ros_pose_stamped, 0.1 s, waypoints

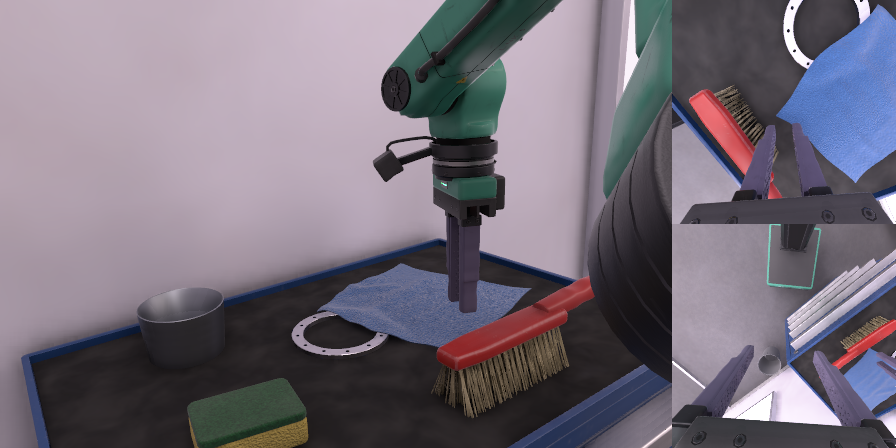R 386 -35 1230, 0 0 -100, 0 100 0, 80. L 471 281 1026, -2 0 -100, 94 35 -2, 22. Camera -102 295 1273, 94 21 -27, 20 -98 -6
right_pose: {position: {x: 0.3859, y: -0.0355, z: 1.2301}, orientation: {x: 0.000, y: -1.000, z: -0.001, w: 0.000}}
right_gripper: {position: 0.0800}
left_pose: {position: {x: 0.4711, y: 0.2809, z: 1.0259}, orientation: {x: -0.569, y: -0.822, z: 0.007, w: 0.009}}
left_gripper: {position: 0.0220}

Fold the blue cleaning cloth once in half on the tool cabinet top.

right_pose: {position: {x: 0.3855, y: -0.0352, z: 1.2303}, orientation: {x: 0.000, y: -1.000, z: 0.001, w: 0.000}}
left_pose: {position: {x: 0.4746, y: 0.2785, z: 0.9990}, orientation: {x: -0.581, y: -0.814, z: 0.004, w: 0.003}}
